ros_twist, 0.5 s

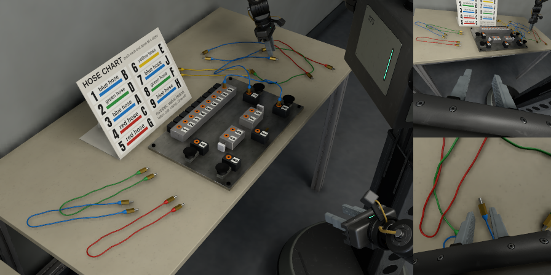R 201 -680 43, -30 17 -94, 50 86 0, 28. L 385 435 330, 30 -81 -50, -94 -34 0, 40. Base. Camera 825 1119 1232, -14 -73 -67, -98 18 1

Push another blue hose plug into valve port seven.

right_twist: {linear: {x: -0.012, y: 0.007, z: -0.046}, angular: {x: 0.00, y: 0.00, z: 0.09}}
right_gripper: {position: 0.028}
left_twist: {linear: {x: 0.000, y: 0.000, z: 0.000}, angular: {x: 0.00, y: 0.00, z: 0.00}}
left_gripper: {position: 0.040}
cmd_vel: {linear: {x: 0.000, y: 0.000}, angular: {z: 0.000}}
